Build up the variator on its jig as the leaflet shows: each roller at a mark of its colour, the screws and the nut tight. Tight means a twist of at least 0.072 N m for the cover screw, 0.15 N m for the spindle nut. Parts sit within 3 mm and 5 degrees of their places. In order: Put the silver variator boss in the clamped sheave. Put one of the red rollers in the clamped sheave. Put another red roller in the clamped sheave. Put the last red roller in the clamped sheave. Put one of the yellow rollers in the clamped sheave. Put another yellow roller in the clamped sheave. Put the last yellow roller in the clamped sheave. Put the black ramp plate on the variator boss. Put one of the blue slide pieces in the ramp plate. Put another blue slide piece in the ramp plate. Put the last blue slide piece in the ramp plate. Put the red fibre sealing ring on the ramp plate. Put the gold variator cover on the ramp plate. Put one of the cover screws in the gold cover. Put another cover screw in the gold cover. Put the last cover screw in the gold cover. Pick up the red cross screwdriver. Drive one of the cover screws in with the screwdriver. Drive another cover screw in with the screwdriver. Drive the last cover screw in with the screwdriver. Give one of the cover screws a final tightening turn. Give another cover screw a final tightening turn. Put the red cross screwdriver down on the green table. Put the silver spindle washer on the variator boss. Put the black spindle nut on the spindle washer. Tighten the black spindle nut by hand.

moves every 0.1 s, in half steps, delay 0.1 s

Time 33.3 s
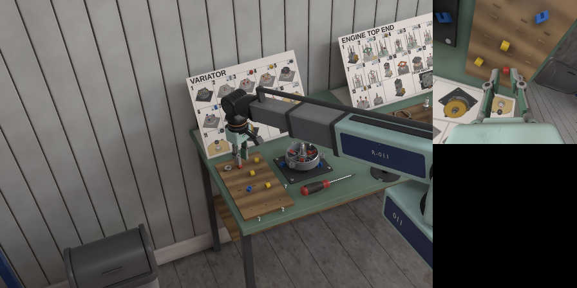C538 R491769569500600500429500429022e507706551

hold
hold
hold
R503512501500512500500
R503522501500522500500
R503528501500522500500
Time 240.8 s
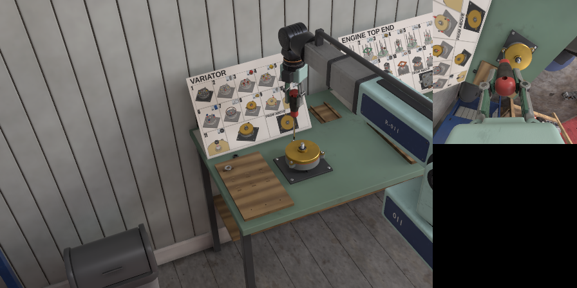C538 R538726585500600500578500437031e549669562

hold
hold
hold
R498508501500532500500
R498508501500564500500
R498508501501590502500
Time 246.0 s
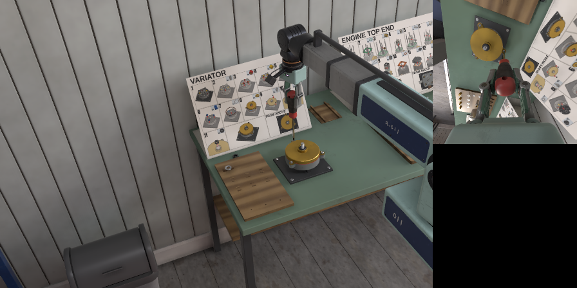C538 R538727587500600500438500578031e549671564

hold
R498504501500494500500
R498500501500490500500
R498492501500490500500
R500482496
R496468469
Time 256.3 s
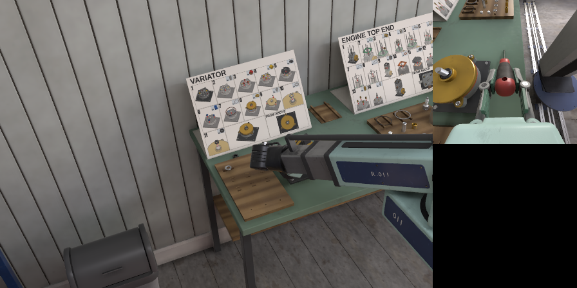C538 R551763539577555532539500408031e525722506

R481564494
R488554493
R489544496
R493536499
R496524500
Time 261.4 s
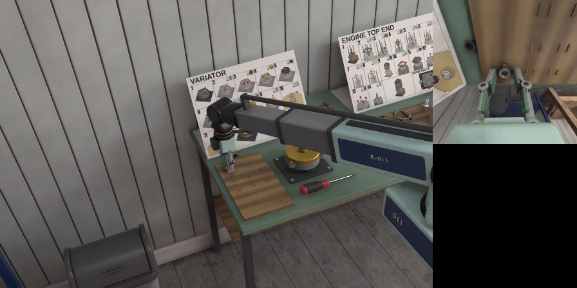C538 R479775569500600500538500407035e496713552

hold
hold
hold
R500500500500500500492
hold
hold
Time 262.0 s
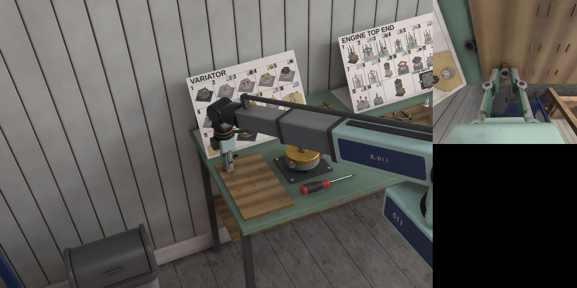C538 R479775569500600500538500407022e496713552

R500492500
R504480500
R531466500
R565456502
R603448501500502500500
R630444501
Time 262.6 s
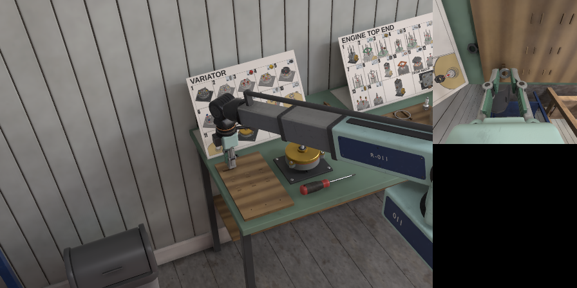C538 R483771569500600500538500407022e500709551

R643444502500504500500
R496502500500500500500
hold
hold
hold
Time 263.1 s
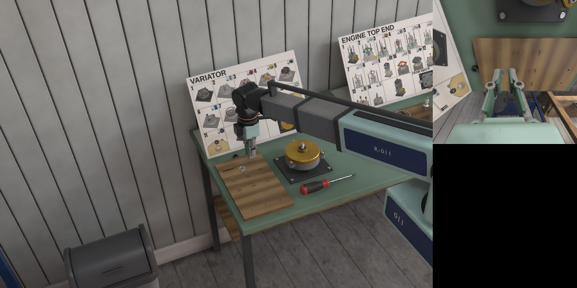C538 R495765569499600500537500407015e512704551

hold
R495512498500544500520
R490524498500588500500
R491530495500622500500
R489530496500624500500
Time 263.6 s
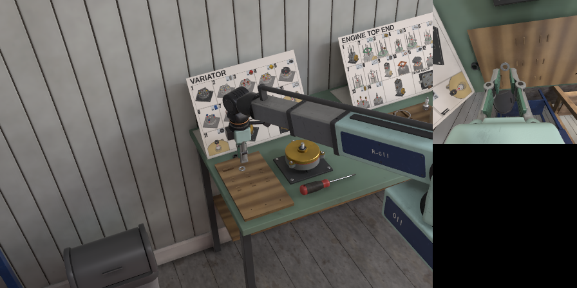C538 R492768569500600500518500402028e509706551

R492522497500590500500
R496512497500550500500
hold
hold
R500500500
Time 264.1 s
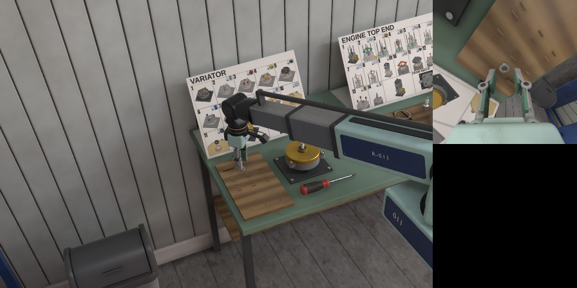C538 R491772568500600500460500408035e507709550

hold
R500502500
R500508500
R501512502
R501514502
R501514502
R500514500
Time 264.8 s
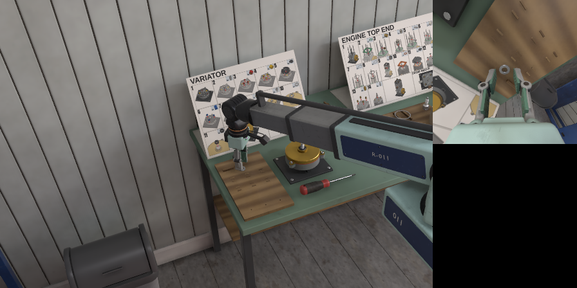C538 R491774569500600500460500408035e507711551

R498514501
R498514501
R498516501
R500512500
hold
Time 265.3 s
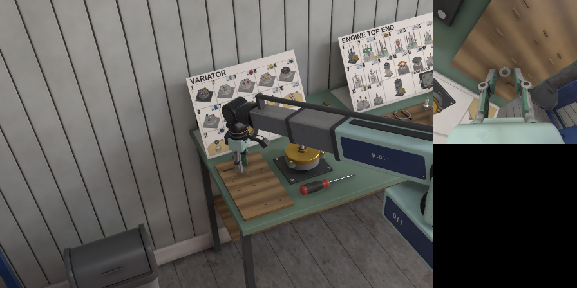C538 R491777569500600500460500408035e507713551

hold
hold
R500500500500500500480
hold
hold
hold
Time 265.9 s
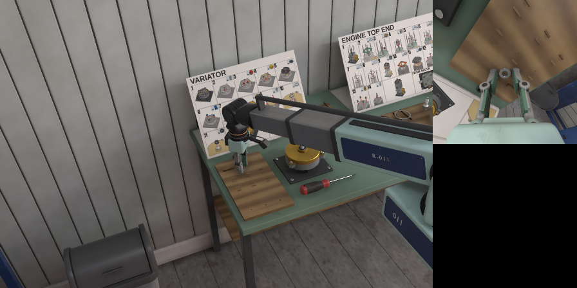C538 R491777569500600500460500408023e507714551

R500506500
hold
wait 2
R500494500500500500520
R500482500
R500472500
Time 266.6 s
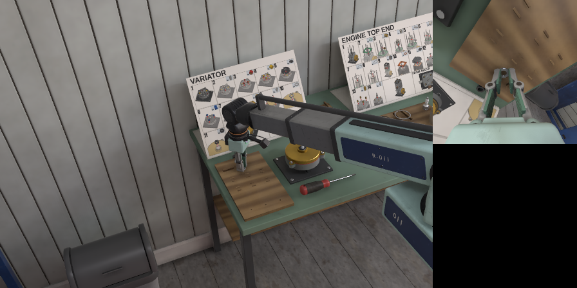C538 R491776569500600500460500408028e507713551

R500468500
R500476500
hold
hold
hold
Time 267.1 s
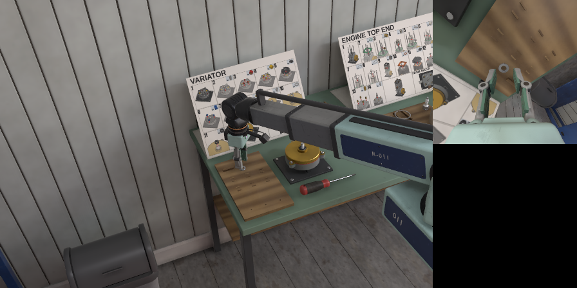C538 R491772569500600500460500408034e507709550

hold
R500502500
R501508502
R501512502
R502514504
R502514504
R502514504
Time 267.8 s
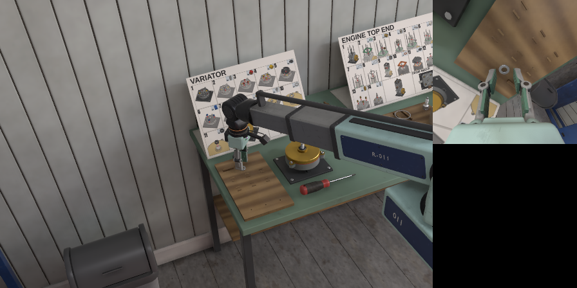C538 R491774569500600500460500408034e508711551

R501514502
R500514500
R500514500
R500512500
R500510500
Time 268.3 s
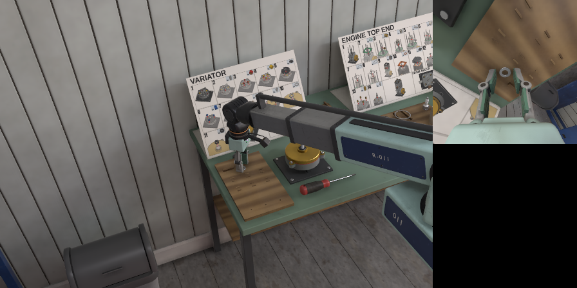C538 R491777569500600500460500408034e508713551

hold
R500504500
hold
R500504500
hold
hold
R500500500
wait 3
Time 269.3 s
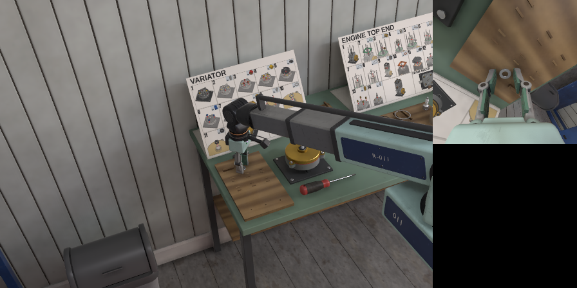C538 R491778569500600500460500408034e508714551

hold
hold
R500500500500500500490
R500500500500500500485
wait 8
R500492500
R504482498
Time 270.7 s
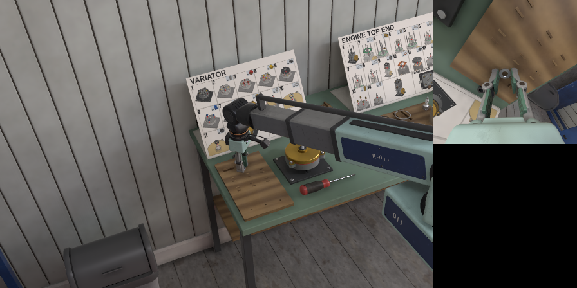C538 R491778569500600500460500408023e508714551

R522466500
R549456501
R579446502500502500500
R603438501
R616438501499504498500
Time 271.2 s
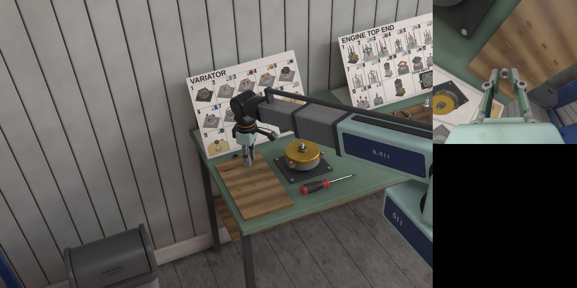C538 R502768570500600500460500408023e518706551

R623440500
R624444500
R627450501499502498500
R625458501
R616468501501504497500
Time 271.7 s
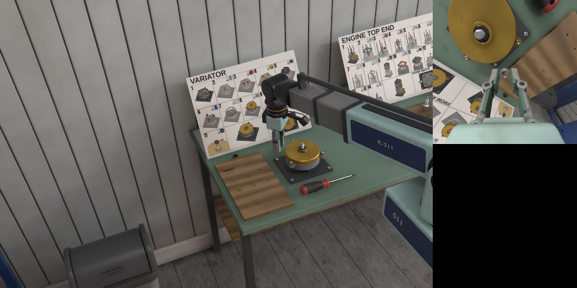C538 R526757570500600500458500409023e537697549

R596484500
R573496500
R543502501500500500500
R521502501
hold
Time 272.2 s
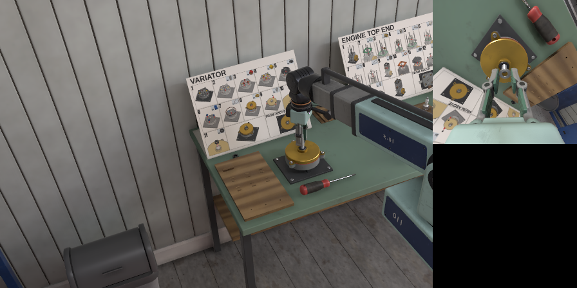C538 R543755570500600500457500410023e553694548

hold
R500502500
R500506500
R500510500
R500514500
R500514500
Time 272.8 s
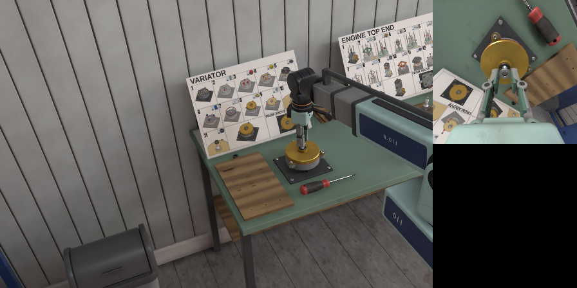C538 R543756570500600500457500410023e554695548

R500514500
R500514500
R500514500
R500514500
R500514500
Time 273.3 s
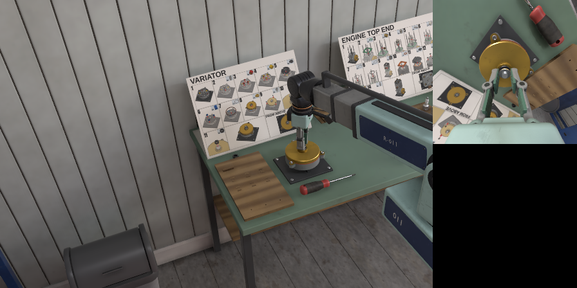C538 R543759570500600500457500410023e554697548

hold
hold
hold
R500500500500500500515
R500500500500500500508
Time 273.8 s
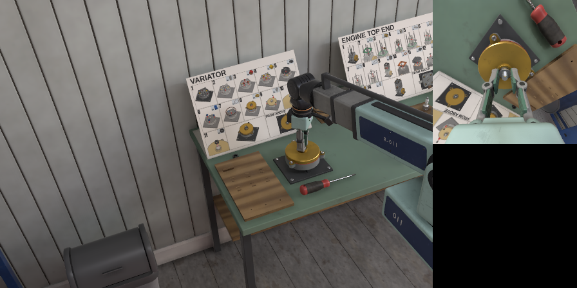C538 R543760570500600500457500410023e554698548

hold
hold
hold
hold
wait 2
R500490500500500500497
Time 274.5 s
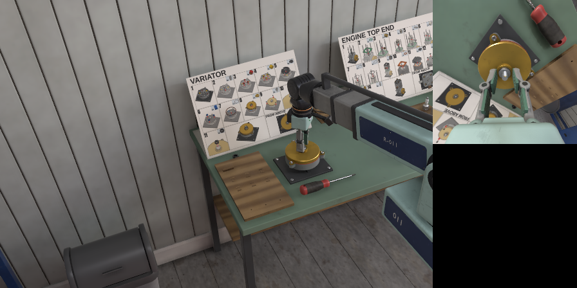C538 R543760570500600500457500410031e554698548

R498478501500502500500
R487458504500506500500
R468446511500512500500
R433458522500522500500
R400482533500532500500
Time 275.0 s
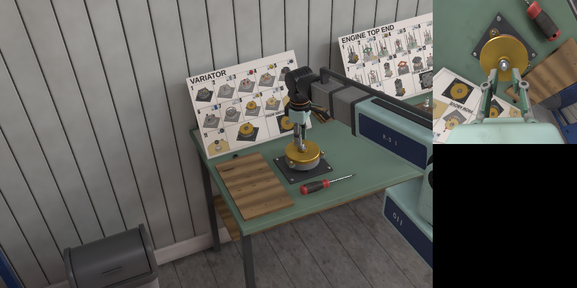C538 R539752572500600500452500412028e550692550

R381514540500542500500
R374534543500546500500
R376550542500550500500
R378556542501550502500
R380562541501550502500
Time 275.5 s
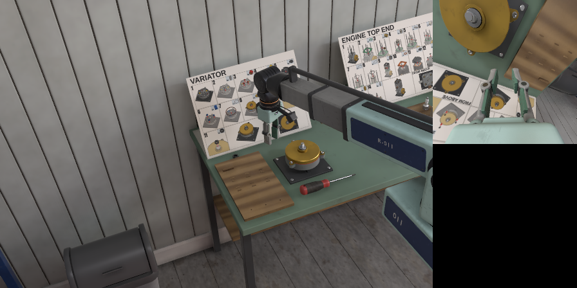C538 R513759580501600500426500433028e526698560

R383564539501546502500
R387564537500542500500
R394560534500536500500
R412552529500528500500
R433540522501518502500
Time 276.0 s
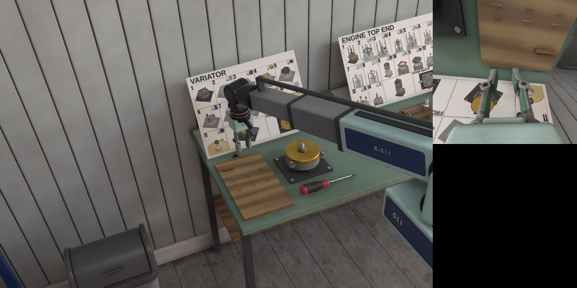C538 R492771587501600500410501456028e508708567

R460524515501510502500
hold
hold
hold
R507502492500510500503
R514504484500518500500
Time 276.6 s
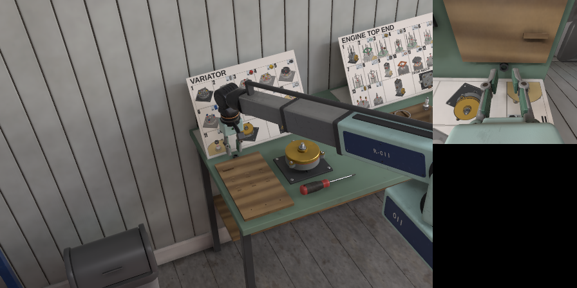C538 R485775589500600500408500462028e500712570

R514506484
R509506491
hold
R500504500500502500500
hold
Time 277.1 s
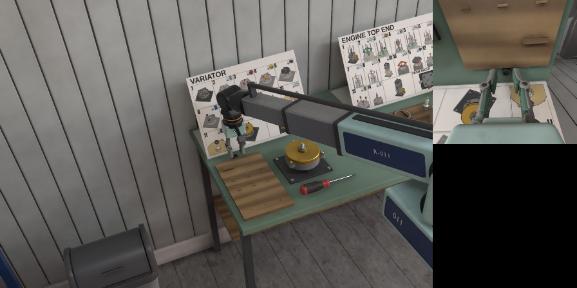C538 R487776587500600500405500469031e502713568

R500500500
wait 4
R500500500500500500481
hold
hold
hold
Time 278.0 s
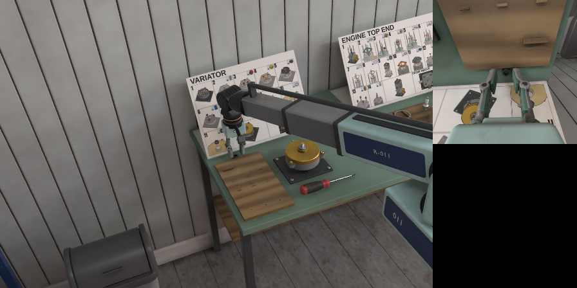C538 R487776587500600500405500470030e502713568

hold
hold
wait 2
R497500504500492500516
R495500507500484500500
R490502512
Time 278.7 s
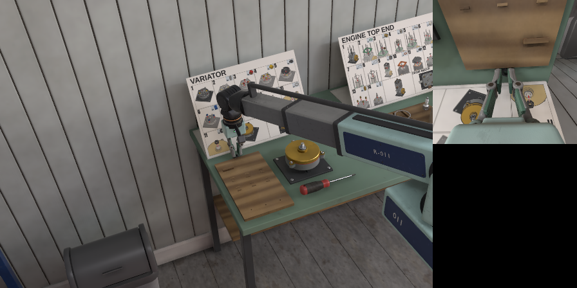C538 R487776587500600500405500468012e502713568

R491502513500490500500
R494504510
R498508505
R500514500
R500518500
